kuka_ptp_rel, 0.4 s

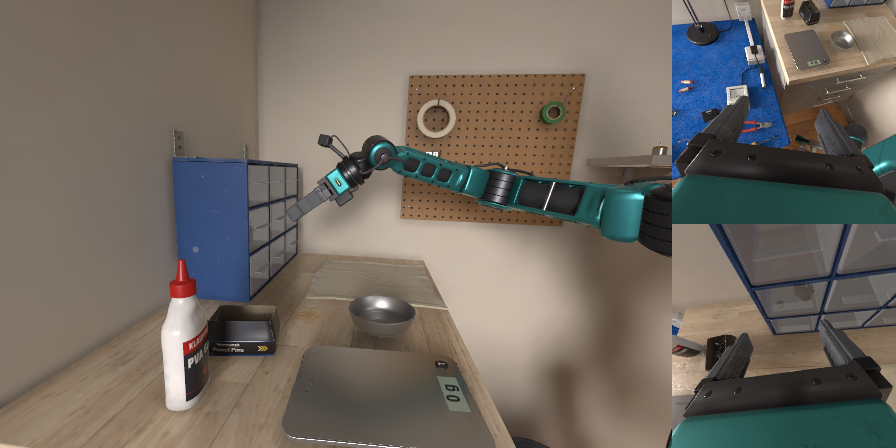R joints 78 106 -65 83 -106 54 21, 366 -760 196, 61 -52 -60, -64 -76 1, 94. L joints 89 32 -44 121 -87 85 22, 366 7 287, 30 -68 -67, -93 -37 -4, 94. Torso joints 130. Camera 708 -178 282, -60 -78 -17, -80 60 3

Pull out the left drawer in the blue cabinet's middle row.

R: PTP_REL {A1 -0.96, A2 -2.55, A3 0.87, A4 -3.29, A5 -3.24, A6 1.11, A7 3.75}
